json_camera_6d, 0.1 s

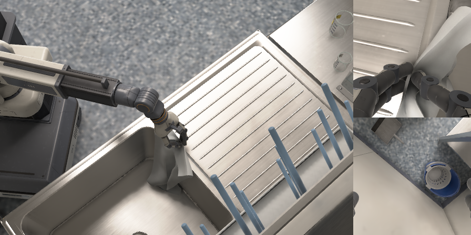R -841 346 1378, 0 41 91, 100 8 -4, 126, tips 0 -75 146, 12 74 147, -12 74 147. L 12 88 1603, 44 59 68, -63 74 -23, 1, tips 0 8 147, 12 -6 148, -12 -14 146. Camera 2418, 0 -41 -91
{"right": {"position": [-0.841, 0.346, 1.378], "rotation": [0.089, -0.908, 0.410, 0.996, 0.081, -0.038], "gripper": 0.126, "thumb": [0.000, -0.075, 0.146], "index": [0.012, 0.074, 0.147], "middle": [-0.012, 0.074, 0.147]}, "left": {"position": [0.012, 0.088, 1.603], "rotation": [0.640, 0.331, -0.694, -0.632, 0.740, -0.230], "gripper": 0.001, "thumb": [0.000, 0.008, 0.147], "index": [0.012, -0.006, 0.148], "middle": [-0.012, -0.014, 0.146]}}

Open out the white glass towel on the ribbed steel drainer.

{"right": {"position": [-0.841, 0.346, 1.378], "rotation": [0.089, -0.907, 0.411, 0.996, 0.080, -0.039], "gripper": 0.126, "thumb": [0.000, -0.075, 0.146], "index": [0.012, 0.074, 0.147], "middle": [-0.012, 0.074, 0.147]}, "left": {"position": [0.015, 0.085, 1.605], "rotation": [0.641, 0.330, -0.693, -0.628, 0.744, -0.227], "gripper": 0.000, "thumb": [0.000, -0.002, 0.142], "index": [0.012, 0.004, 0.144], "middle": [-0.012, -0.011, 0.145]}}
